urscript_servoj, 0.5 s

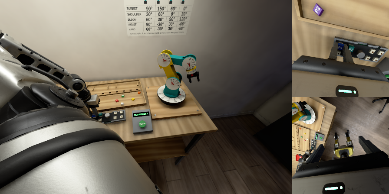R joints 156 -5 -140 46 -12 112 -146, 401 -42 536, 0 0 -100, 0 -100 0, 110. L joints 27 126 -86 126 93 -31 55, 126 495 43, 0 0 -100, 82 -57 0, 17. Torso joints 462. Base. Head 45 43. Camera 98 57 480, 52 52 -68, 71 -71 0
servoj([2.7231, -0.0898, -2.4460, 0.7985, -0.2143, 1.9531, -2.5468]) # right
rq_move(0) # right
servoj([0.4789, 2.2030, -1.4929, 2.1973, 1.6244, -0.5457, 0.9520]) # left
rq_move(215) # left
set_torso([0.462])
set_base([0.000, 0.000, 0.0000])
set_head([0.7845, 0.7511])

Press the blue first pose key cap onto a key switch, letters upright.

servoj([2.7134, -0.1024, -2.4457, 0.7746, -0.2139, 1.9642, -2.5458]) # right
servoj([0.4687, 2.1595, -1.5063, 2.1694, 1.5970, -0.5274, 0.9730]) # left
rq_move(233) # left
set_torso([0.461])
